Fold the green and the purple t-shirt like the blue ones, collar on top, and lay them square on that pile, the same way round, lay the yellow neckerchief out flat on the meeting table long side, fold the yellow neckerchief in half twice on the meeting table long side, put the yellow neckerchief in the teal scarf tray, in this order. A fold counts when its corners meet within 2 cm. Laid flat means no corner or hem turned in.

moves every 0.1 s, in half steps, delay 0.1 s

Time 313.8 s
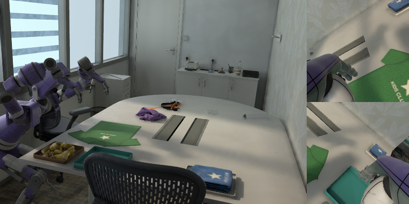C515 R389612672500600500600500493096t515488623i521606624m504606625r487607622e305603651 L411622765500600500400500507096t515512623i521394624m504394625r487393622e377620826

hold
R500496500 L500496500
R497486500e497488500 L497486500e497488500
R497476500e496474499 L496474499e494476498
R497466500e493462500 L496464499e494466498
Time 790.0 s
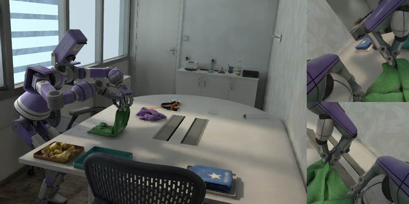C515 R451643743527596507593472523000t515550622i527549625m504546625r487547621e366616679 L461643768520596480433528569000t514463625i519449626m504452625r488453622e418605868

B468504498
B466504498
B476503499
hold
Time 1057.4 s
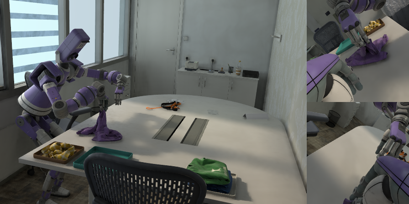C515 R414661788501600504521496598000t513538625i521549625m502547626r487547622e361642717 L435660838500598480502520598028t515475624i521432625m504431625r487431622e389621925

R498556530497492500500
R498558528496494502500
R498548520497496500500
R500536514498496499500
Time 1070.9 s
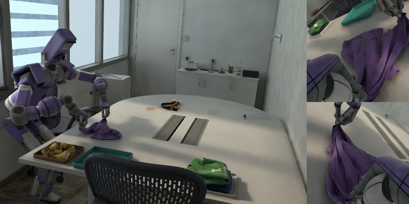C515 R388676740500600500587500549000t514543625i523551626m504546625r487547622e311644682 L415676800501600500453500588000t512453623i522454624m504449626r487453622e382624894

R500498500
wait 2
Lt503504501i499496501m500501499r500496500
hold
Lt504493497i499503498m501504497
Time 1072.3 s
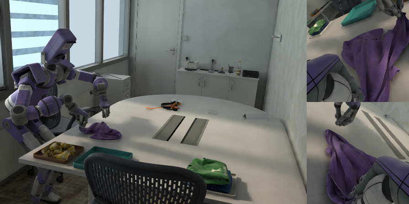C515 R388675740500600500587500549000t514543625i523551626m504546625r487547622e311644682 L415676800500600500453500589000t509452622i518453624m504446627r487449622e382624894

Lt506488495i500507497
Lt504493497i499504498m500507497
hold
Lt505489496i499506497m501508496
Lt505487495i499507497
Li499508497
Li499507497
Lt505490496i499506497
Lt504492497i499505498m500507497
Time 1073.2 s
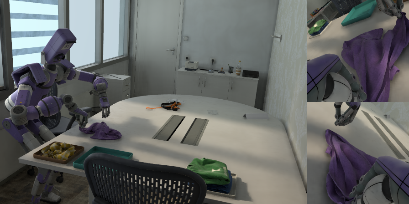C515 R388675740500600500587500549000t514543625i523551626m504546625r487547622e311644682 L415676800500600500453500589000t512451622i522453624m504447627r487449622e382624894

Lt505489495i498506497m500508496
Lt504490496
Lt505491497i499505498m501507497
Lt506488495i499507497m502508496
Lt505490496i499506498m502507496
Lt505492497i499505498
Lt505491497
hold
Lt505490496i500506497
hold
Lt505489495
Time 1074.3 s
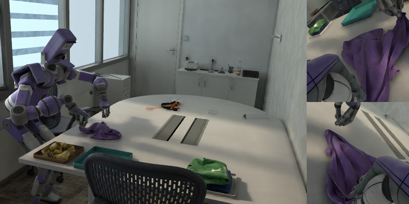C515 R388675740500600500587500549000t514543625i523551626m504546625r487547622e311644682 L415676800500600500453500589000t511451622i521453624m504446627r487449622e382624894

Lt505486494i499508497m501509495
Lt506485493i499509496m501510495
Lt505486494
Lt505488495i498507497m500509496
Lt505486494m500510495
Lt504488495m500509496
Lt505491496i499505497m501508496
Lt505493497i499504498m501507496
Lt505491496i499505498m501508496
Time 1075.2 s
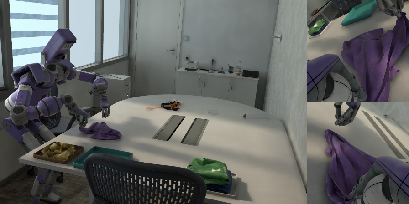C515 R388675740500600500587500549000t514543625i523551626m504546625r487547622e311644682 L415676800500600500453500589000t511450622i521453624m503446627r487449622e382624894

Lt506484493i499509496m501510495
Lt506485493i499509496
Lt505488495i499507497m502509496
Li499506497
hold
Lt505488495
Lt505486494i499507497m501510495
hold
Lt505487494i498507497
Lt504489495i498506497m500509495
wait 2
Lt505487494i499507497
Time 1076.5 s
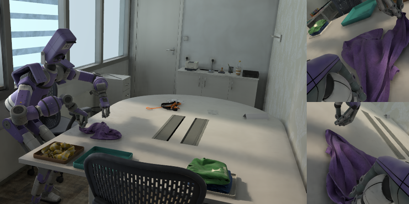C515 R388675740500600500587500549000t514543625i523551626m504546625r487547622e311644682 L415676800500600500453500589000t511450622i521454624m503446627r487449622e382624894

Lt505488495i499506498r500499500
L499500502500506500500t504500499i500497500m501501497r500493500
L496502502497514500500t504517502i500484501m500492498r500489500
L495504504497522500500t503527503i500478501m500487500r501486500
L494504505498526499500i500479502m500490500
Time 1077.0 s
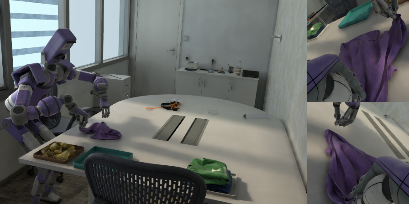C515 R388675740500600500587500549000t514543625i523551626m504546625r487547622e311644682 L414676801500600499460501592000t512456622i521447624m503441625r487440622e382624894

L494506505498528499500i500488501m501491500r500491500
L495508507498528499500
L497510505498528499500
L496512502497528500500
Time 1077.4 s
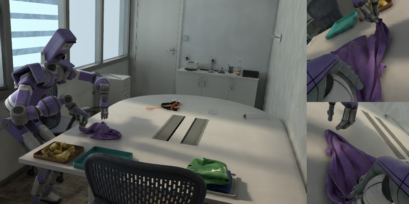C515 R388675740500600500587500549000t514543625i523551626m504546625r487547622e311644682 L413677802501600498478502597031t515476625i521429626m504431625r488430622e381623895

L496514502499528502500m500499500r500499500e507500493
L499516502500526500500
L500518500498520499500
L497524500497514500500
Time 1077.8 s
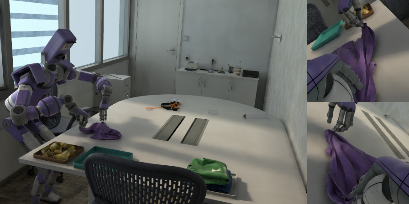C515 R388675740500600500587500549000t514543625i523551626m504546625r487547622e311644682 L412681802500600496500504600033t515477625i521429626m504429625r487429622e382624894

L499530502497510500500
L502534501498510499500
L502528501500508500500
L500520500500506500500
